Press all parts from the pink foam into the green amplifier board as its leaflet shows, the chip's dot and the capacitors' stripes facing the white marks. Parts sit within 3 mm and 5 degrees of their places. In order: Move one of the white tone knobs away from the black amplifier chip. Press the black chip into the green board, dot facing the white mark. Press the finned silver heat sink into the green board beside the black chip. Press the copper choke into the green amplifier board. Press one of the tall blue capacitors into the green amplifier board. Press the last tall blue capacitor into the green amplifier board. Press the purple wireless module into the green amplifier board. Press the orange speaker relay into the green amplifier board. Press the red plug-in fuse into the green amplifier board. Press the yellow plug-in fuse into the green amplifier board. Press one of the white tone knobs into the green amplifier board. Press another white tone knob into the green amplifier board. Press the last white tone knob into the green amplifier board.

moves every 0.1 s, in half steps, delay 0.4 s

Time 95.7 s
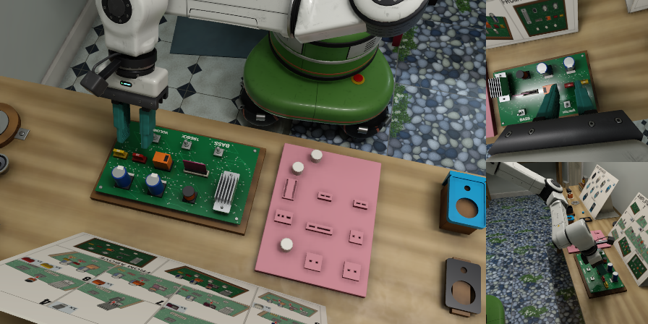C562 R460658344487589457404500529032e555597362

R611514490501510498500
R611516490503510500500e610470523
R613518492503510500500e608464527
R611518490501510498500e600462534
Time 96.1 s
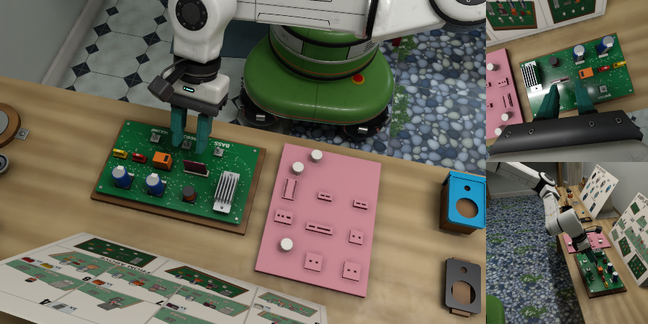C562 R483660342484590459407500536032e580595364

R603516491501510498500e588464536
R587514493501510498500
R564514497
R537512497500502500500e531504529
